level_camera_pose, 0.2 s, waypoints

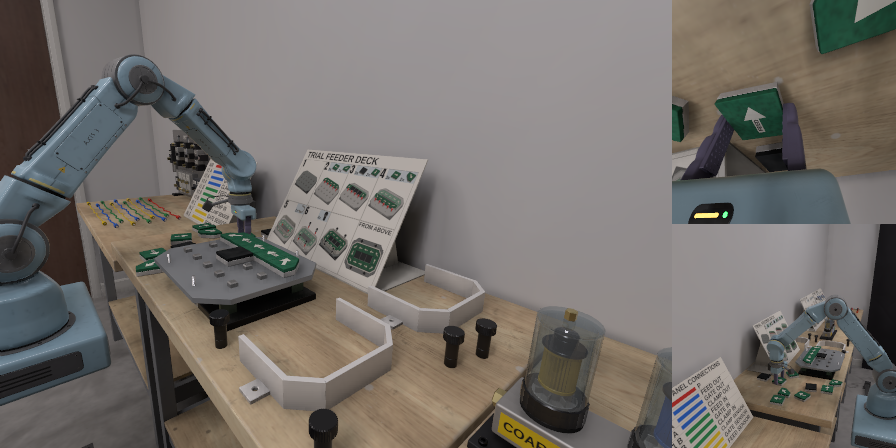R -279 296 1003, -1 100 -1, -53 0 85, 54. Base. Camera 315, 1 26 97, 100 -2 0
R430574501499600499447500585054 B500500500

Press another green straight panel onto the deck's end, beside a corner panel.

R430571500499600499447500585045
